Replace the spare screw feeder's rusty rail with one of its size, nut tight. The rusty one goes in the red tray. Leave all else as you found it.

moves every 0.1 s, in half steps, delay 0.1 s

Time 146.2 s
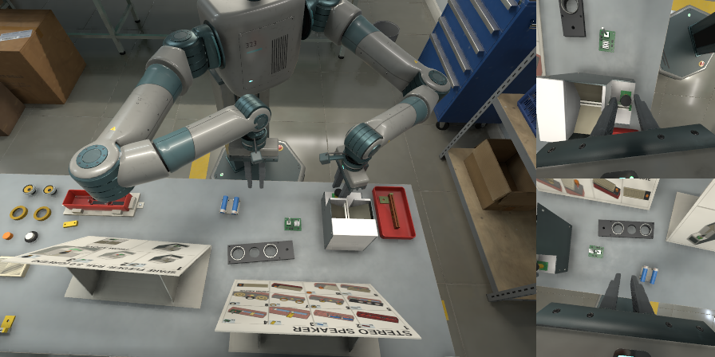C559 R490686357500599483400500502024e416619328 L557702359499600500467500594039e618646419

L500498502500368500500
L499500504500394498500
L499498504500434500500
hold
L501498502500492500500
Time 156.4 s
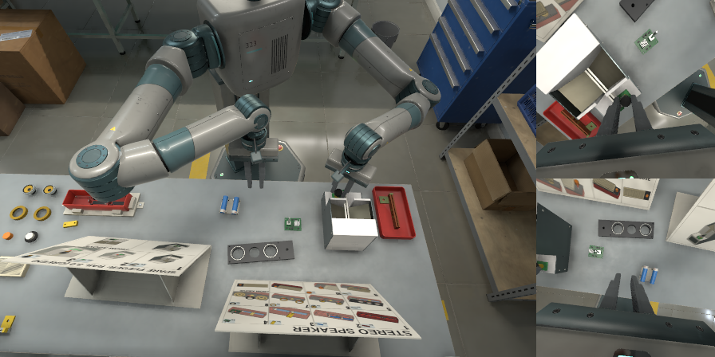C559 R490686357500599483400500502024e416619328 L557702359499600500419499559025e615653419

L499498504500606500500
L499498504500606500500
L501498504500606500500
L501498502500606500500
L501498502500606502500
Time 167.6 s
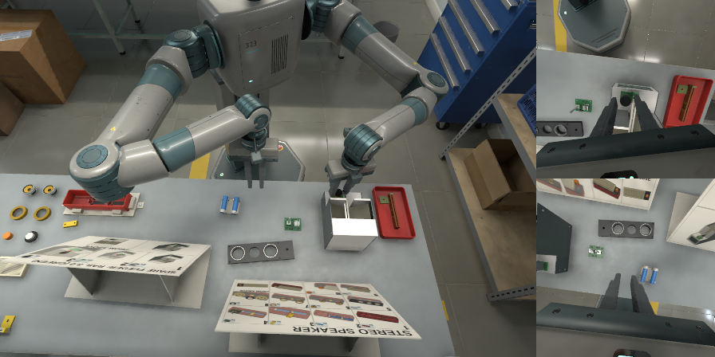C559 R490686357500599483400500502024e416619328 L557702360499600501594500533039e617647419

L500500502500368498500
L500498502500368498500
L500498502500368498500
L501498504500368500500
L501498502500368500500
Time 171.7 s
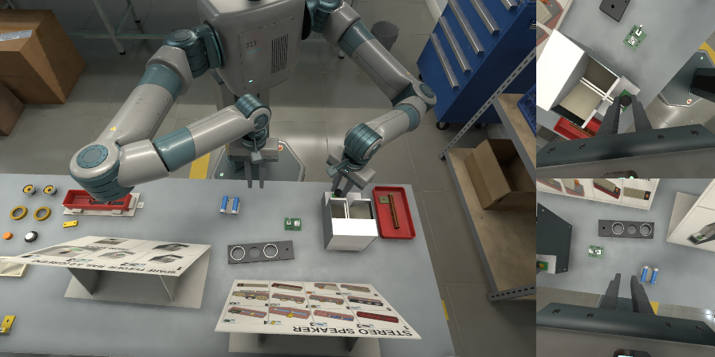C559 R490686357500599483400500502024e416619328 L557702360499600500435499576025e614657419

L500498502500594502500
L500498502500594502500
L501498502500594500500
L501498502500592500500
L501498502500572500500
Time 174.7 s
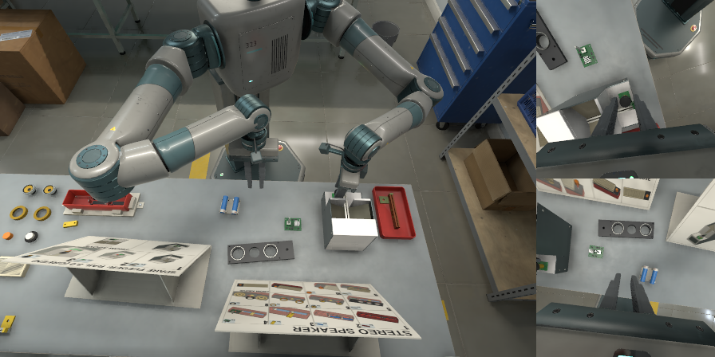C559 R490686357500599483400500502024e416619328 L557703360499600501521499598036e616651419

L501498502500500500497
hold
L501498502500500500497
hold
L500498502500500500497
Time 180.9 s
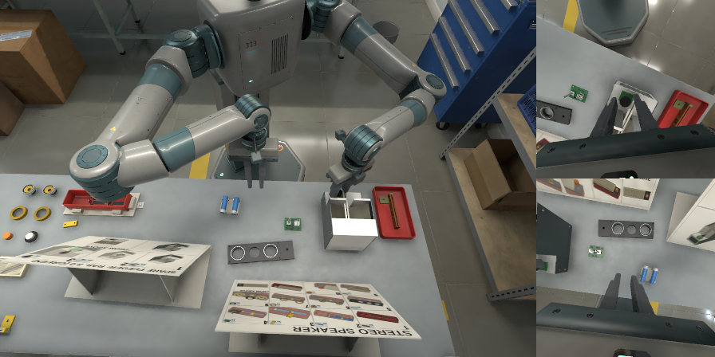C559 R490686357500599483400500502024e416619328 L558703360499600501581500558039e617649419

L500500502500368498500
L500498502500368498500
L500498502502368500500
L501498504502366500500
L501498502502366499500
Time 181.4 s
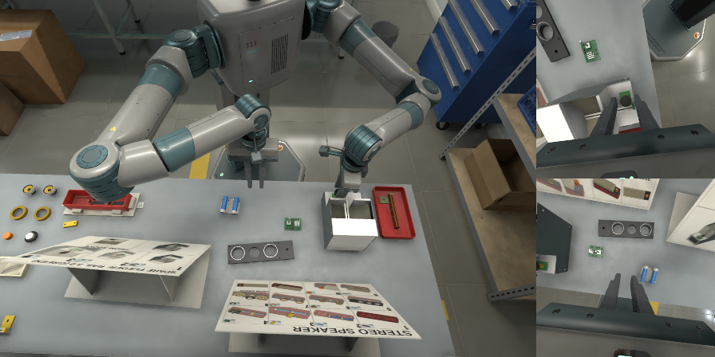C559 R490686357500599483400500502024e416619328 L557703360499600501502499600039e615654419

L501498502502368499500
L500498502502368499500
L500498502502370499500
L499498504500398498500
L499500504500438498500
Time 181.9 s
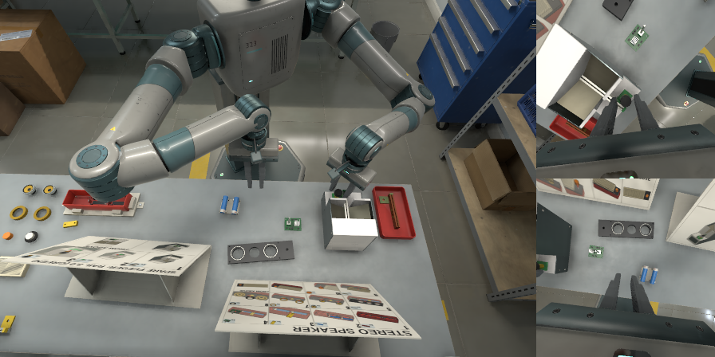C559 R490686357500599483400500502024e416619328 L557703360498600501421498561039e613659419

L500498502500474500500
hold
hold
hold
L500498502500500500497
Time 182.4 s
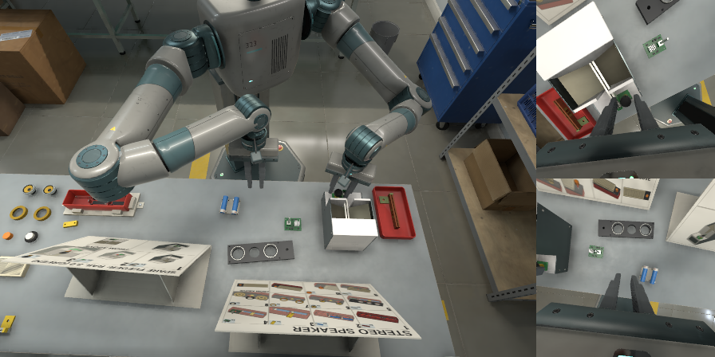C559 R490686357500599483400500502024e416619328 L557703360498600501407498537039e612661419

hold
L501498504500500500497
hold
L501498504500500500497
hold
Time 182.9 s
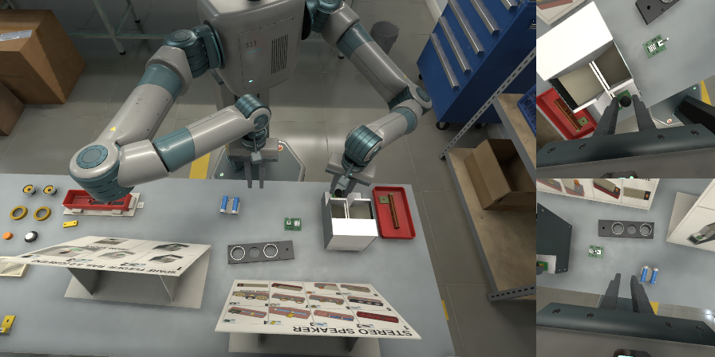C559 R490686357500599483400500502024e416619328 L557703360498600501407498537033e612661419

L500498502500500500497
hold
L500498502498500500497
hold
L500500502500500500497
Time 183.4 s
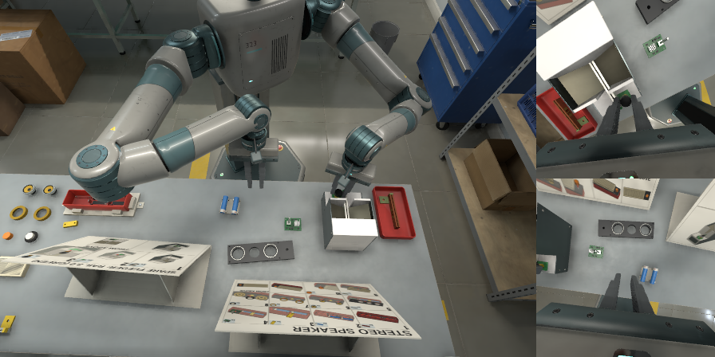C559 R490686357500599483400500502024e416619328 L557703360498600501407498537025e612661419

L500500502500500500500
L500500502500500500497
L500498502500500500497
L500498502500500500497
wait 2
L500498502500510500500
L500498502498540501500
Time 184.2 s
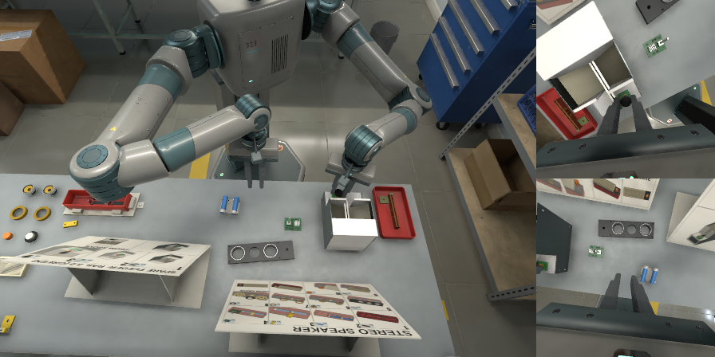C559 R490686357500599483400500502024e416619328 L557703360499600501407498537025e612661419

L500498502498572501500
L500498502498594501500
L501498502498604500500
L501498502498606501500
L501498502498606501500
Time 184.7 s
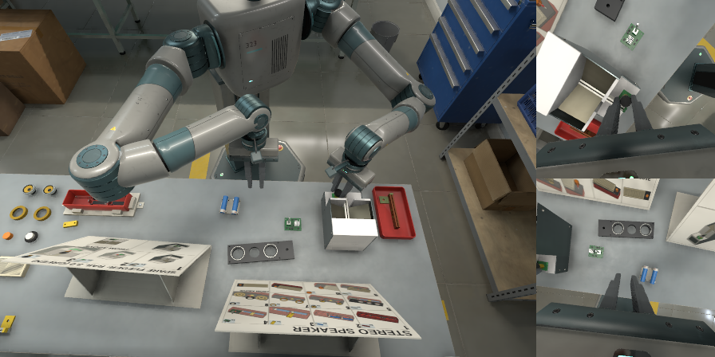C559 R490686357500599483400500502024e416619328 L557703360499600501439498579025e613658419

L501498502498606501500
L501498502498606500500
L501498502498606500500
L501498502498604500500
L501498502498604501500
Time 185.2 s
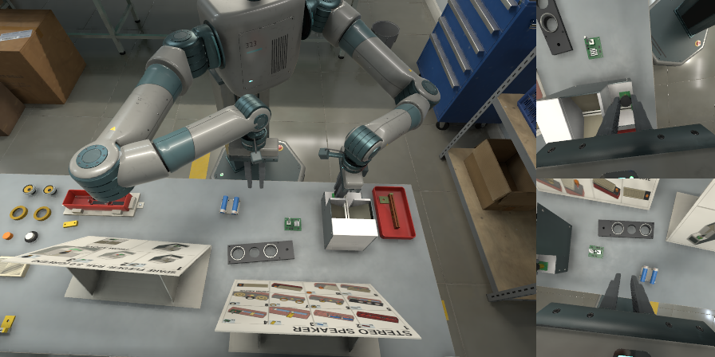C559 R490686357500599483400500502024e416619328 L557703360499600501509499600025e615654419

L501498502498606501500
L501498502498606501500
L500498502498606501500
L500498502498606501500
L500498502498606501500
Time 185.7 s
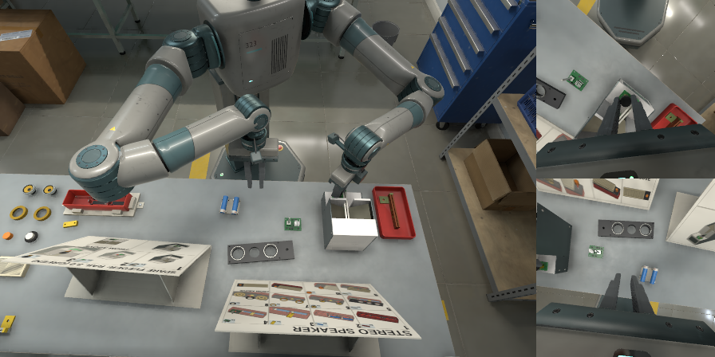C559 R490686357500599483400500502024e416619328 L557703360499600502574500567025e616651419

L500498502498606501500
L500498502498606501500
L500498502498606501500
L500498502498606501500
L501498502498596501500
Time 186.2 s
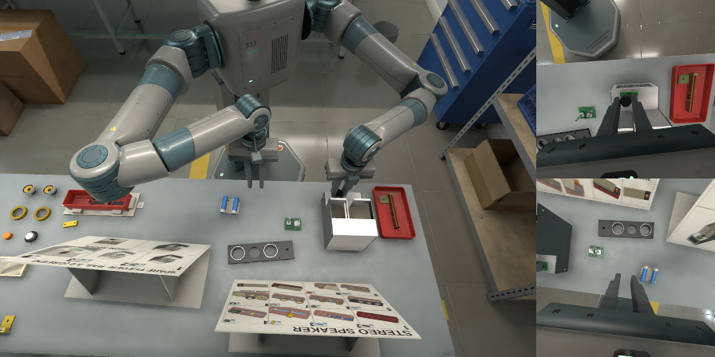C559 R490686357500599483400500502024e416619328 L557703360500600501600500499025e617647419

L501498502498566501500
hold
hold
L500498502500502502500
L500498502500500502497
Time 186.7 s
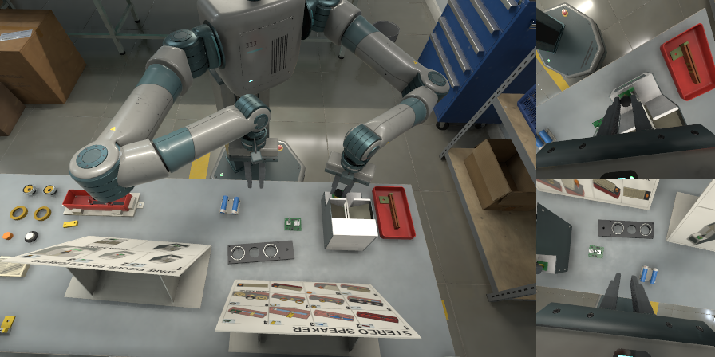C559 R490686357500599483400500502024e416619328 L557703360500600500593500463025e617646419

L501498502500500500514
hold
hold
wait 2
L500498502500488500500
L500498502500450500500
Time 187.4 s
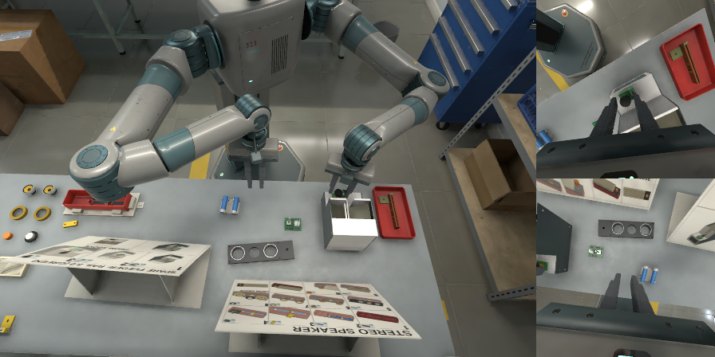C559 R490686357500599483400500502024e416619328 L558703360500600500593500463039e617646419

L499498504500410500500
L499498504500382498500
L499500504502372499500
L500498502502370499500
L500498502502368500500
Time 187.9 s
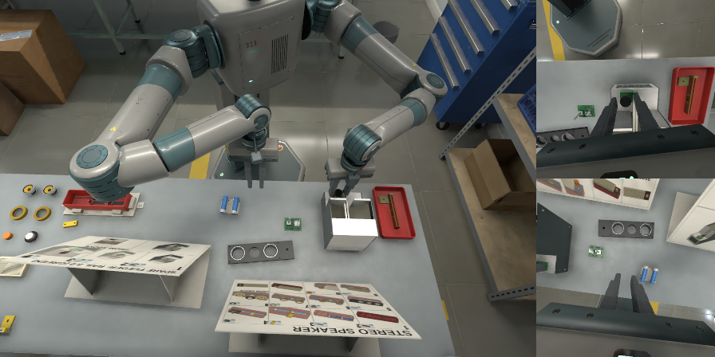C559 R490686357500599483400500502024e416619328 L557703360500600501598500519039e617648419

L500498502500368498500
L501498502500368498500
L501498502500368498500
L501498502502368499500
L499500504502366499500
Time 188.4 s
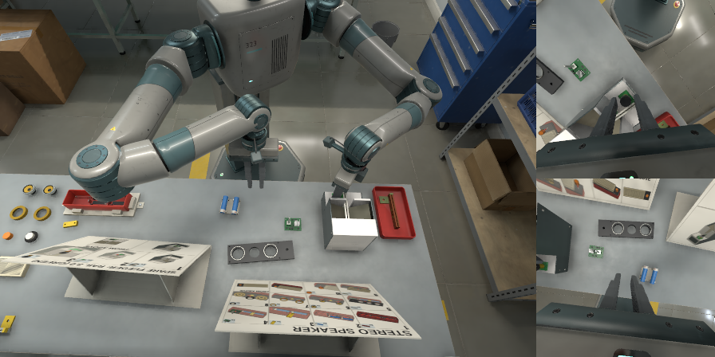C559 R490686357500599483400500502024e416619328 L557703360499600501543499590039e615653419

L499500504502366499500
L500498502502368499500
L500498502500368498500
L500498502500368498500
L500498502500368498500
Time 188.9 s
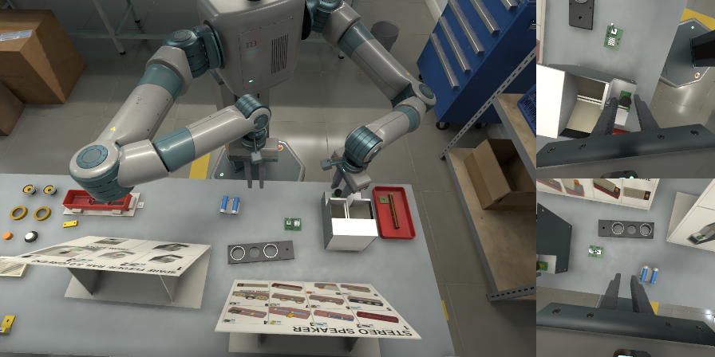C559 R490686357500599483400500502024e416619328 L557703360498600502453498588039e613658419

L500500502502386500500
L500498502502426500500
hold
L501498504
hold
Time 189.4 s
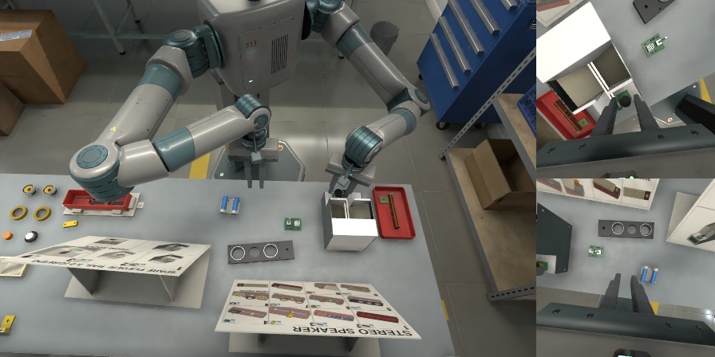C559 R490686357500599483400500502024e416619328 L557703360498600502408497538039e611662419

hold
L501498502
hold
hold
L500498502498500500497
hold
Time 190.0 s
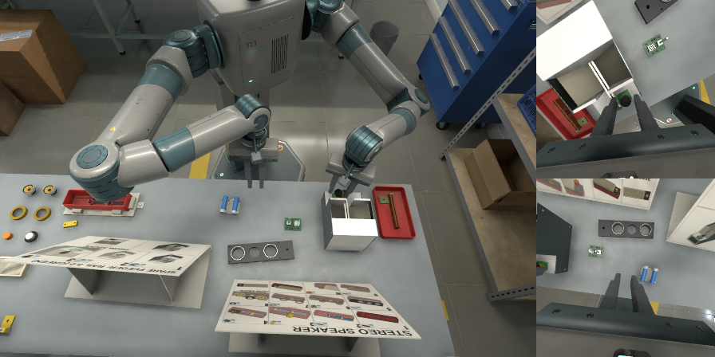C559 R490686357500599483400500502024e416619328 L557703360498600502407497537038e612662420

L500498502500500500497
hold
L501498502500500500497
hold
L501498504498500500497
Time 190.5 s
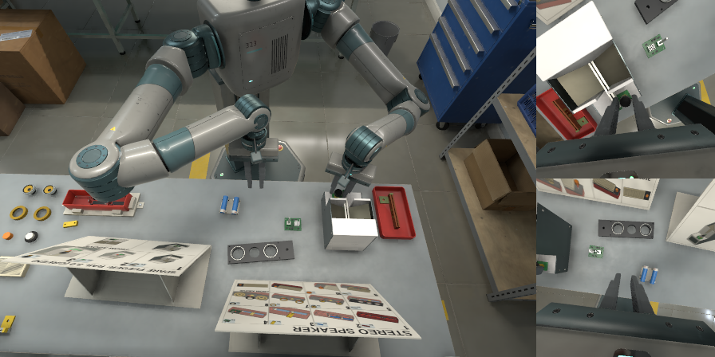C559 R490686357500599483400500502024e416619328 L557703360498600502407497537030e611662419

hold
L500498502500500500497
L500498502
L500498502500500500497
hold
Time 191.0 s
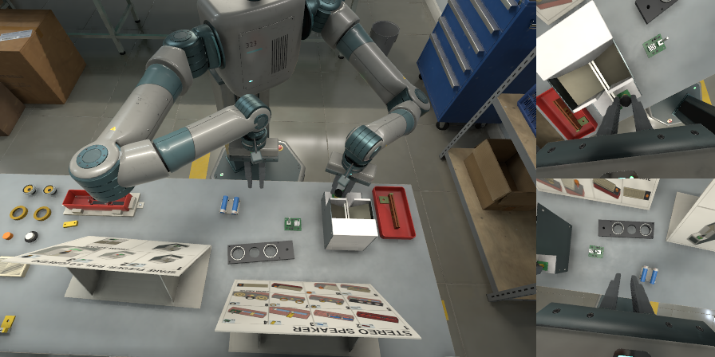C559 R490686357500599483400500502024e416619328 L557703360498600501407498537025e612662420

L500498502500500500497
L500498502500500500497
L500498502500500500497
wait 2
L500498502500514502500
L500498502500546502500
L500498502500576502500
L500498502498596501500
L500498502498604501500
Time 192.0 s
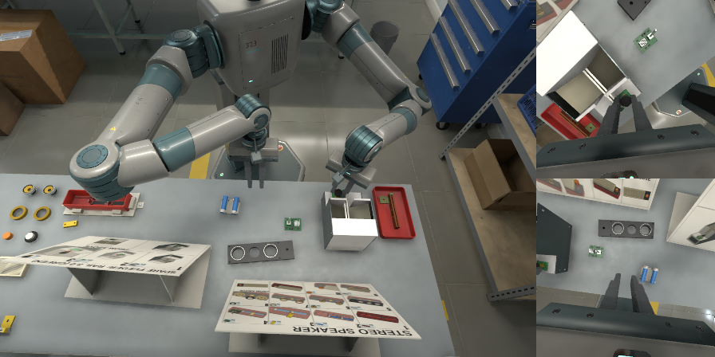C559 R490686357500599483400500502024e416619328 L557703360498600502420498560025e612661419

L500498502498606501500
L500498502498606501500
L500498502498606501500
L500498502498606501500
L500498502498606501500
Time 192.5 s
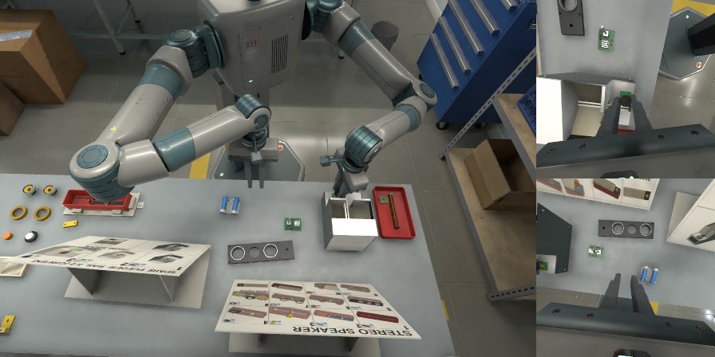C559 R490686357500599483400500502024e416619328 L557703360499600502482498598025e614657419

L500498502498606501500
L500498502498606501500
L501498502498606501500
L501498502498606501500
L501498502498606501500
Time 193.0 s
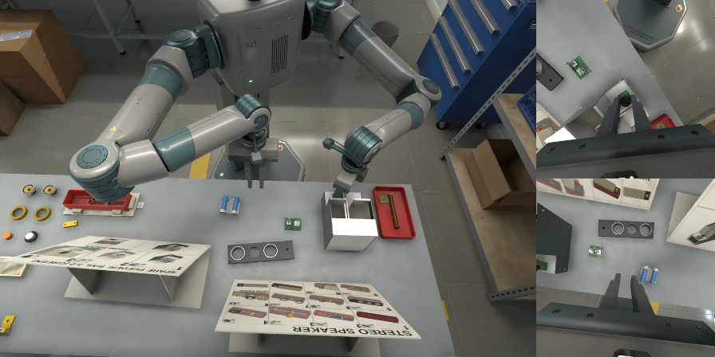C559 R490686357500599483400500502024e416619328 L557703360499600502554499584025e615653419

L501498502498606501500
L500498502498606501500
L500498502498606501500
L500498502498604501500
L500498502498604501500
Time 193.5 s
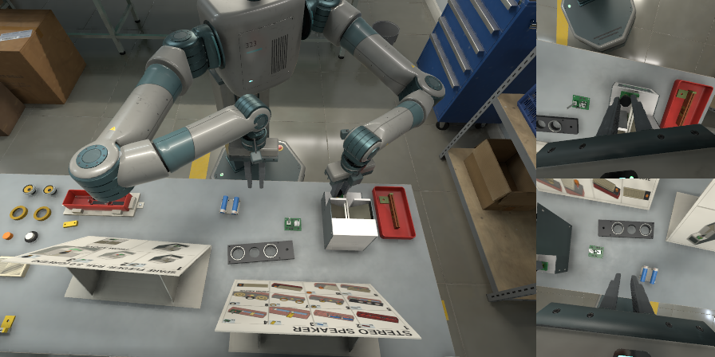C559 R490686357500599483400500502024e416619328 L557703360500600501597500525025e616649419

L500498502498606501500
L500498502498592501500
L501498502498560501500
L501498502500528502497
hold
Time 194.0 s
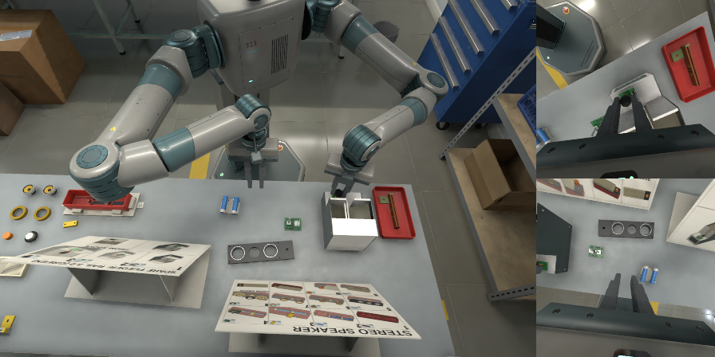C559 R490686357500599483400500502024e416619328 L557703360500600500594500465025e617647419

hold
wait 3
L501498502500500500514
hold
hold
hold
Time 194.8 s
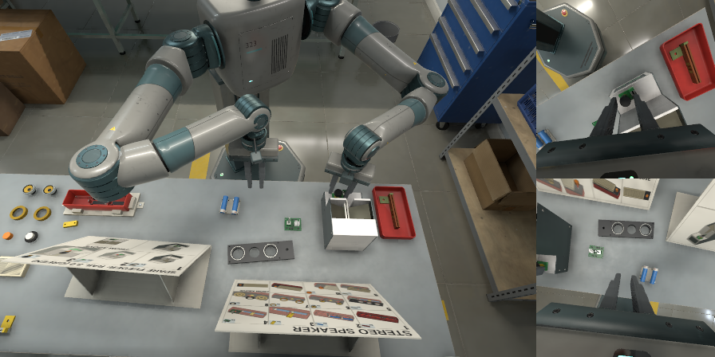C559 R490686357500599483400500502024e416619328 L558703360500600500593500463039e617647419

hold
L499498504500482500500
L499498504500442500500
L499498504500404500500
L500498502500378498500
L500498502502370499500
